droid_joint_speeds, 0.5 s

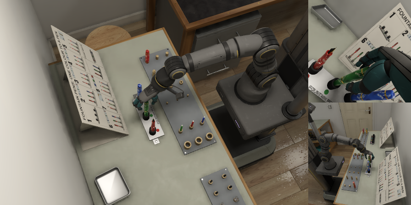R joints -4 12 -11 90 8 42 -10, 562 -21 987, 0 0 -100, 100 0 0, 40, tips 12 13 105, 18 65 105, 3 65 105. Torso joints 431. Base. Camera 776 476 2148, -19 -39 -90, -92 38 3

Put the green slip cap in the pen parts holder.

[0.00, 0.00, 0.00, 0.00, 0.00, 0.00, 0.00, 0.63, 0.002, 0.012, 0.001, 0.000, -0.008, 0.002, 0.000, -0.010, 0.002, 0.000, 0.000, 0.000, 0.000]
